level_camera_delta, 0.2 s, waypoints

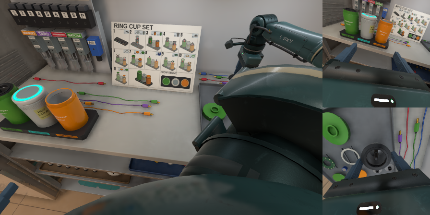R 338 370 539, 0 100 0, 15 0 99, 83. L -386 355 96, 0 18 98, 100 0 0, 105. Base. Head -48 46. Camera 483, 0 72 70, 100 0 0

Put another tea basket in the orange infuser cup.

R450488485500500500490 L500500500 B500500500 E500500
